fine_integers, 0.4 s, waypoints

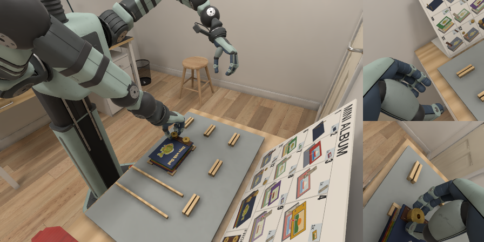R 435 -19 56, -1 -1 -100, 39 92 -1, 18, tips 12 22 104, 20 53 105, 5 54 105, -9 36 47. L 533 209 193, -7 -42 -91, -99 16 0, 30, tips 13 -18 104, 18 -61 105, 3 -61 105, -11 -61 102. Base. Camera 709 -464 534, -37 68 -63, 91 41 -8
43460,-1899,5563,-6220,-30743,133,1798,1205,2249,10433,1989,5264,10520,498,5352,10496,-859,3591,4720,53343,20949,19312,17980,-21234,4044,3007,1264,-1798,10430,1776,-6050,10510,334,-6080,10514,-1072,-6109,10245,0,0,0

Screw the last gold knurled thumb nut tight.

43499,-1860,5540,-17267,-26234,80,260,1398,3486,10087,1888,4610,10320,495,4653,10194,-856,3540,4765,53335,21049,19295,17984,-21235,4043,3026,1275,-1777,10432,1772,-6034,10508,332,-6053,10511,-1098,-6103,10241,0,10,1
